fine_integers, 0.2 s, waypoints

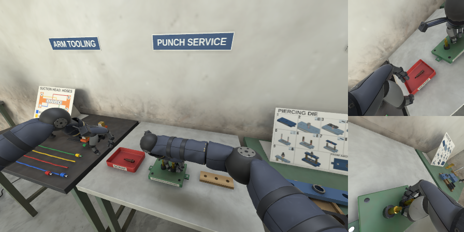R 576 37 46, 0 1 -100, 50 -87 -1, 19, tips 12 29 124, 21 62 126, 4 64 125, -12 56 122, -28 59 109. L 557 341 164, 0 0 -100, -93 38 0, 40, tips 15 -19 124, 24 -74 125, 6 -75 126, -10 -40 66, -21 -39 60. Base. Camera 142 7 549, 89 5 -46, 6 -100 0
57593,3656,4644,-30290,-8069,39,1901,1201,2869,12446,2127,6173,12583,355,6368,12521,-1249,5648,12169,-2757,5888,10928,55708,34095,16397,-17550,26050,56,3986,1520,-1947,12396,2384,-7411,12507,645,-7455,12552,-983,-4000,6610,-2109,-3942,5958,0,0,0

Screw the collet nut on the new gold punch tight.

57525,3465,4624,-31186,-3922,55,427,1801,4469,11946,2032,5301,12320,385,5918,12357,-1249,5641,12171,-2752,5883,10929,55664,34031,16418,-17353,26208,29,3958,1530,-1953,12398,2353,-7365,12495,642,-7449,12556,-994,-4076,6544,-2066,-3904,5915,-6,2,-10
